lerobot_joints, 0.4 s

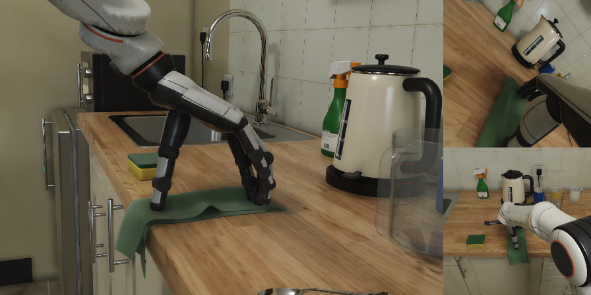R joints -26 24 99 -54 39 49, 681 218 932, 1 -12 -99, 100 -5 1, 133, tips 21 -11 177, 30 144 178, 6 143 178, -18 144 173, -39 143 148. Torso joints 480. Camera 438 -448 1156, 36 91 -21, 93 -36 3
{"j1.pos": -26.1, "j2.pos": 24.2, "j3.pos": 98.7, "j4.pos": -54.1, "j5.pos": 39.0, "j6.pos": 49.2, "grip.pos": 98, "thumb_x.pos": 20.9, "thumb_y.pos": -10.7, "thumb_z.pos": 176.6, "index_x.pos": 29.8, "index_y.pos": 143.9, "index_z.pos": 178.0, "middle_x.pos": 5.9, "middle_y.pos": 143.4, "middle_z.pos": 178.0, "ring_x.pos": -17.9, "ring_y.pos": 144.0, "ring_z.pos": 172.9, "little_x.pos": -39.4, "little_y.pos": 143.0, "little_z.pos": 148.0, "t1.pos": 480.0}

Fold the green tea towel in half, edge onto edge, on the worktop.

{"j1.pos": -25.6, "j2.pos": 26.5, "j3.pos": 95.6, "j4.pos": -53.4, "j5.pos": 39.3, "j6.pos": 47.8, "grip.pos": 97, "thumb_x.pos": 21.9, "thumb_y.pos": -9.7, "thumb_z.pos": 176.6, "index_x.pos": 30.2, "index_y.pos": 143.5, "index_z.pos": 178.5, "middle_x.pos": 6.0, "middle_y.pos": 143.4, "middle_z.pos": 178.0, "ring_x.pos": -17.9, "ring_y.pos": 144.1, "ring_z.pos": 172.9, "little_x.pos": -39.3, "little_y.pos": 143.3, "little_z.pos": 148.4, "t1.pos": 479.9}
